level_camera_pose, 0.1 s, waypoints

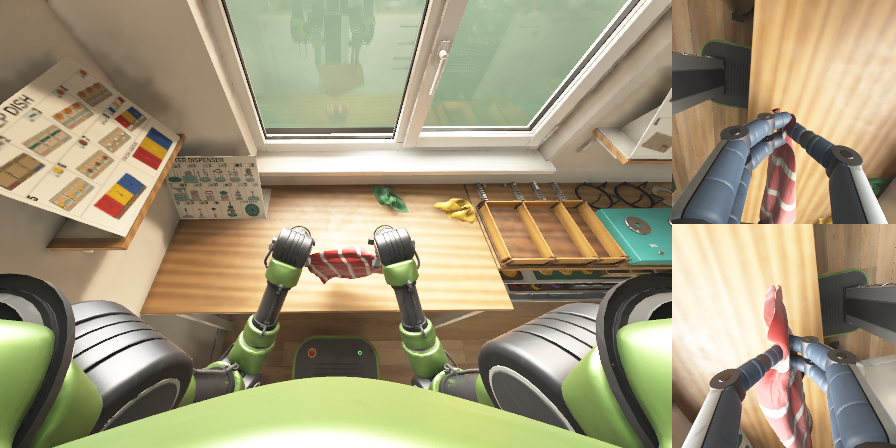R 138 683 292, 0 100 -2, -11 -2 -99, 1, tips 0 -8 145, 12 8 146, -12 11 146. L -101 676 285, 0 100 -2, -10 2 100, 0, tips 0 11 145, 12 -1 145, -12 0 146. Base. Head 0 58. Camera 1708, 0 85 53, 100 0 0
R534671323500600498489498401001t500500500i500500500m500500500 L475669321500600498490502600000t500500500i500500500m500500500 B500500500 E500500

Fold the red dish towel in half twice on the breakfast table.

R535674316500600498489498401000t500529481i500476488m500478489 L475671313500600498489502599000t500473484i500520488m500523487 E501500
